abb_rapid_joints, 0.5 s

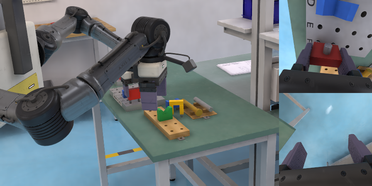R joints 88 28 -64 85 86 -115 56, 576 -159 305, 0 0 -100, 0 -100 0, 94. L joints 45 99 -67 123 84 -68 -28, 310 503 72, 0 0 -100, 81 58 0, 56. Torso joints 280. Base. Camera 846 -1174 699, -27 90 -34, 96 27 -7
T_ROB_R: MoveAbsJ [88.1,28.0,-63.5,85.1,85.8,-115.4,55.7], vmax, fine, tool0;
T_ROB_R: g_MoveTo 94.0;
T_ROB_L: MoveAbsJ [44.9,99.3,-67.1,122.8,83.8,-68.1,-28.4], vmax, fine, tool0;
T_ROB_L: g_MoveTo 55.6;
Set_torso [280.0];
Set_base [0.0,0.0,0.0];

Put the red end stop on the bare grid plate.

T_ROB_L: MoveAbsJ [44.0,98.6,-68.1,122.3,82.4,-66.5,-28.0], vmax, fine, tool0;
T_ROB_L: g_MoveTo 44.4;
Set_base [-0.1,-0.1,0.0];
